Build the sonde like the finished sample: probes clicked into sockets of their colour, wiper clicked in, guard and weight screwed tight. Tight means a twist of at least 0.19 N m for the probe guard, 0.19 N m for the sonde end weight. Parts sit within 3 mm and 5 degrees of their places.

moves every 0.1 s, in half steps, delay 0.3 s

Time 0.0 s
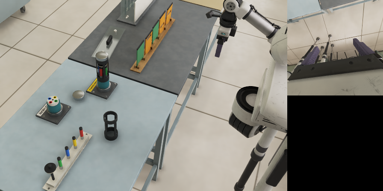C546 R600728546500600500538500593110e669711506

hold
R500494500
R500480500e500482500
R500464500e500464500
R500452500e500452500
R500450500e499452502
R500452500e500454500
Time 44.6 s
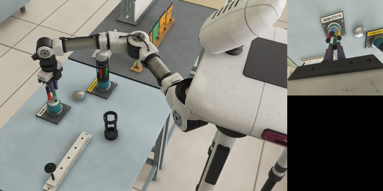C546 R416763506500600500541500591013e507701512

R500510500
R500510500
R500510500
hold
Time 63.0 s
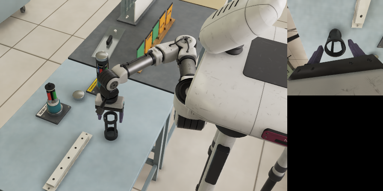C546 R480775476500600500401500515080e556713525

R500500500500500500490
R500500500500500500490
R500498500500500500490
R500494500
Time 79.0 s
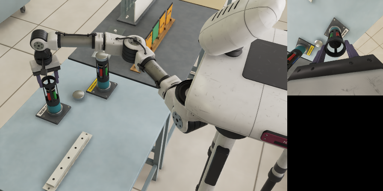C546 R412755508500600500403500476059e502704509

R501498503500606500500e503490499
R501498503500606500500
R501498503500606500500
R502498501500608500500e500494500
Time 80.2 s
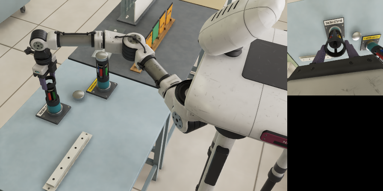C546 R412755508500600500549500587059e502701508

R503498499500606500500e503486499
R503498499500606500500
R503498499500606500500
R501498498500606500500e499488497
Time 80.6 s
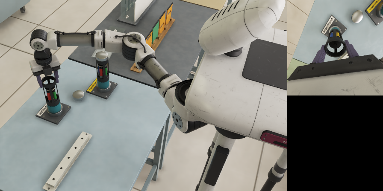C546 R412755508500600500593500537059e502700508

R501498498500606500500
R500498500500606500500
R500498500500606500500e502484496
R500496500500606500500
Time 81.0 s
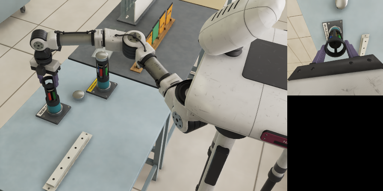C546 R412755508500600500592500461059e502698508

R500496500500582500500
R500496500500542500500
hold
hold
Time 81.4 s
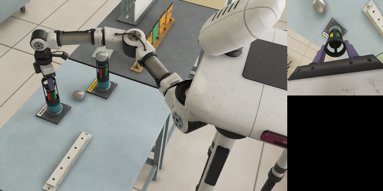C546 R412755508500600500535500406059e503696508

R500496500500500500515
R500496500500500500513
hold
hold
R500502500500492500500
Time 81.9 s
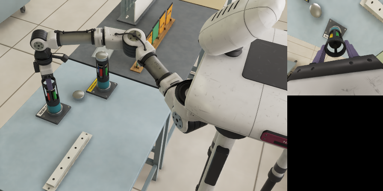C546 R412755508500600500530500405059e503696508

R500502500500456500500
R500502500500418500500e499508502
R500500500500398500500
R500500500500394500500e497508501
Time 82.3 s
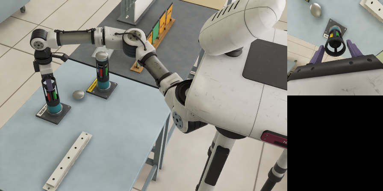C546 R412755508500600500535500407072e503696508

R500500500500394500500
R500500500500394500500e497508501
R500500500500394500500
R500500500500394500500e497508501
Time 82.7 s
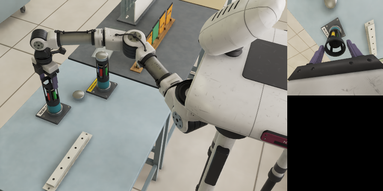C546 R412755508500600500584500446072e502697508

R500502500500394500500
R500500500500394500500e500502500
R500500500500394500500
R500498500500394500500
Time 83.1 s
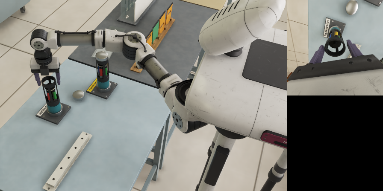C546 R412755508500600500595500530072e502700508

R501500498500394500500e497508501
R501500498500394500500
R500500500502394501500e502500501
R500500500500394500500
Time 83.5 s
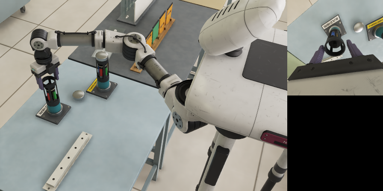C546 R412755508500600500547500588072e502701509

R500500500500394500500
R500502500500394500500e502502501
R500502500500394500500
R500500500500394500500
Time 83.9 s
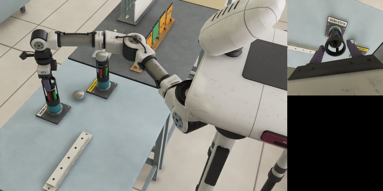C546 R412755508500600500472500596072e502703509

R500500500500394500500e502504501
R499500502500394500500
R499498502500394500500
R500500500500394500500e500502500
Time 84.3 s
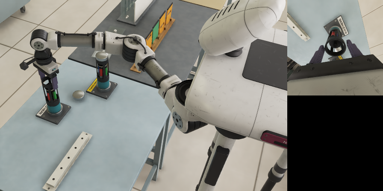C546 R412755508500600500413500549072e502704509

R500500500500394500500
R500500500502394501500
R498500499500394500500e498504499
R500500500500394500500
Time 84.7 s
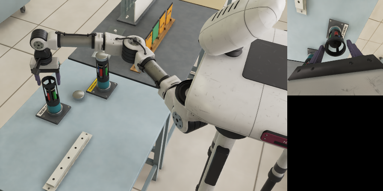C546 R412755508500600500404500473072e502704509

R500500500500394500500e500500500
R500502500500402500500
R500500500500438500500
hold
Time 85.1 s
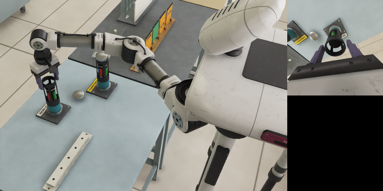C546 R412755508500600500450500413072e502705509

R500500500500496500500
R500500500500500500478
hold
hold
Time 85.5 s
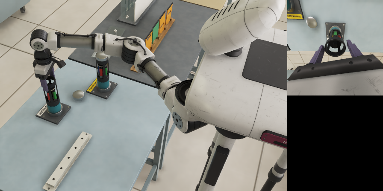C546 R412755508500600500485500401072e502706509

hold
hold
hold
R500500500500508500500
R500500500500544500500e500496500
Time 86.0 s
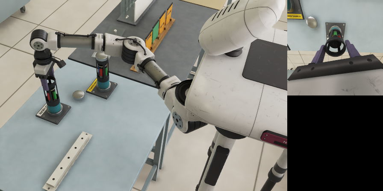C546 R412755508500600500485500401059e502706509

R499500502500582500500
R499500502500602500500e503492499
R499500502500606500500
R500500500500606500500
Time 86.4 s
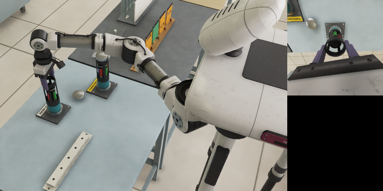C546 R412755508500600500464500407059e502705509

R500500500500606500500e506494501
R501500503500606500500
R501498503500606500500
R502498501500606500500e504494502
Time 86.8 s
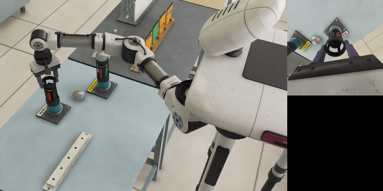C546 R412755508500600500409500458059e502704509

R502498501500606500500
R502498501500606500500e500492500
R502498501500606500500
R502498501500606500500e500492500
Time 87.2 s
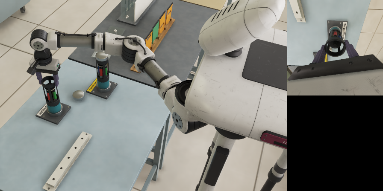C546 R412755508500600500406500533059e502704509

R502498501500606500500
R502498501500606500500
R502498501500606500500e500494500
R502498501500606500500
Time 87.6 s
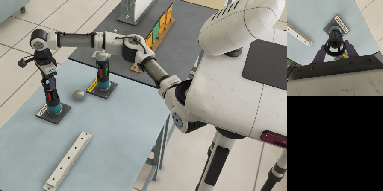C546 R412755508500600500456500590059e502703509

R502498501500606500500e503486499
R502498501500606500500
R502498501500606500500
R500498500500606500500e501490498
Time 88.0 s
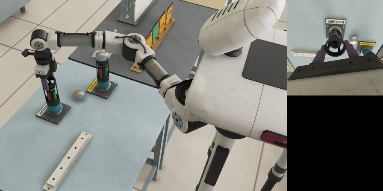C546 R412755508500600500531500595059e502701509

R500496500500606500500
R500496500500606500500
R500496500500606500500e499490497
R500496500500606500500
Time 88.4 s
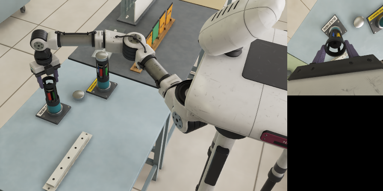C546 R412755508500600500589500546059e502700508

R500496500500608500500e497488497
R500496500500608500500
R500496500500606500500e497490497
R500496500500606500500
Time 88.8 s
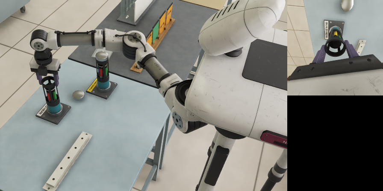C546 R412755508500600500598500480059e502699508

R500496500500598500500e500486496
R500496500500562500500
R500496500500524500500
hold
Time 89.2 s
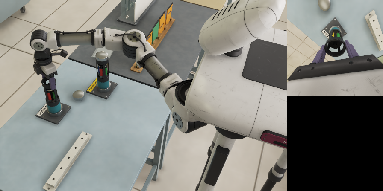C546 R412756508500600500548500412059e502696508

hold
R500496500500500500515
R500496500500500500513
hold
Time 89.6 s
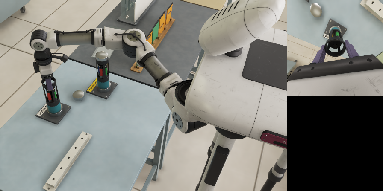C546 R412756508500600500531500405059e502696507

hold
R500498500
hold
R500502500500492500500
R500500500500456500500
R500500500500416500500e501508503
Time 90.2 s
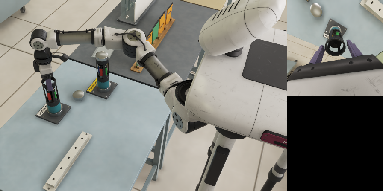C546 R412755508500600500531500405072e502696507

R500502500498394499500
R500500500500390500500e501508503
R500500500500390500500
R501500498500390500500e499508502
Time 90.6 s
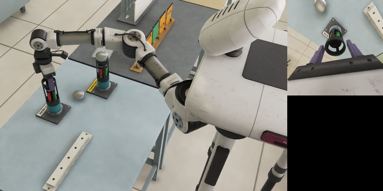C546 R412755508500600500558500419072e502697508

R500500500500390500500
R502500501500390500500e499504502
R502500501500392500500
R500500500500392500500
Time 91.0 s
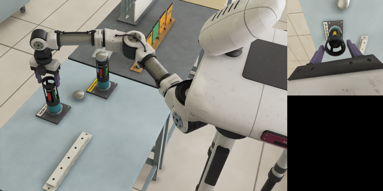C546 R412755508500600500600500496072e502699508

R500500500500390500500e496506500
R498502499500390500500
R500500500500390500500e498502499
R500500500500390500500
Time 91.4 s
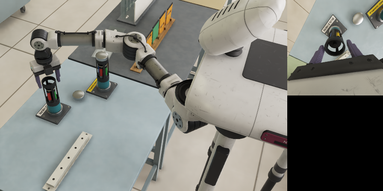C546 R412755508500600500573500569072e502701509

R500498500502390501500
R500500500500390500500e500502500
R500500500500390500500
R500500500500390500500
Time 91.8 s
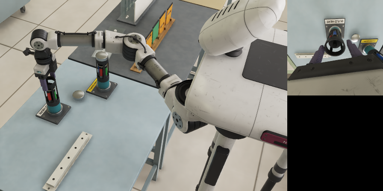C546 R412755508500600500501500600072e502703509

R500502500500390500500e502506501
R499500502500392500500
R500498500502392501500
R501500498502398501500e497502501
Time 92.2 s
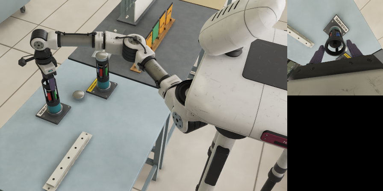C546 R412755508500600500428500570072e502703509

R500500500500434500500
R500500500500474500500
R500500500
R500500500500502500481
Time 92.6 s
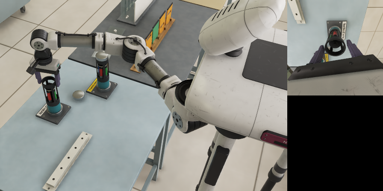C546 R412755508500600500400500503072e502704509

R500500500500502500500
R500500500
hold
hold
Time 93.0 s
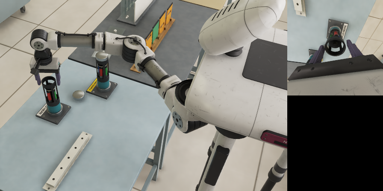C546 R412755508500600500400500499071e502704509

hold
R500500500500506500493
R500500500500538500500
R500500500500572500504e498496499
R500500500500588500500
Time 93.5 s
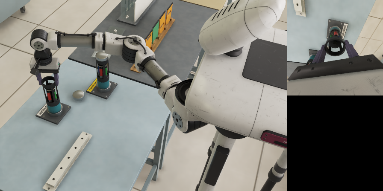C546 R412755508500600500400500500059e502704509

R500500500500590500500e503490499
R500500500500592500500
R500498500500592500500
R500498500500592500500e498496499
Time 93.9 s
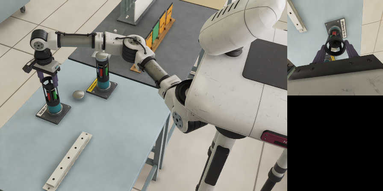C546 R412755508500600500412500548059e502704509

R500498500500590500500
R500498500500582500500
R500498500500574500500e503492499
R500498500500566500500
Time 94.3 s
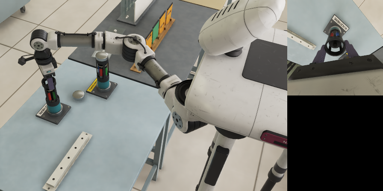C546 R412755508500600500461500592059e502703509

R500498500500556500500
R502498501500538500490
hold
hold
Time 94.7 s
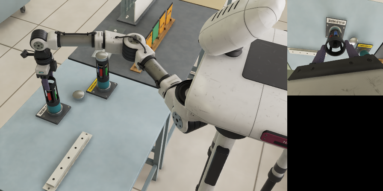C546 R412755508500600500509500600060e502702509

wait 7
R500500500500504500515
R500500500500504500513
hold
R500500500500502500500
hold
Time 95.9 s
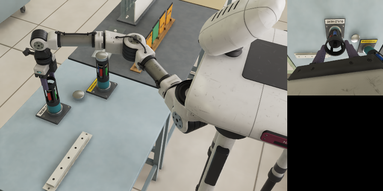C546 R412755508500600500520500598059e502702509

hold
hold
hold
R500472500
R502446501500498500505e501468494
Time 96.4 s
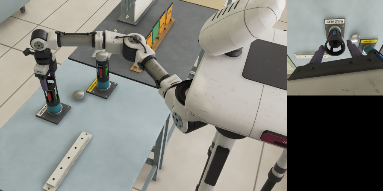C546 R412755508500600500521500598072e502702509

R505436504500484500500
R509442509500470500503
R518452519500464500500
R526462531500462500500
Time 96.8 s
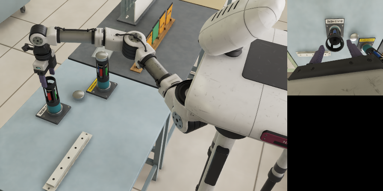C546 R412746508500600500516500599074e502697508

R533478539500460500500
R536494542500460500500e537496521
R539510541501460498500
R539516541501460498503
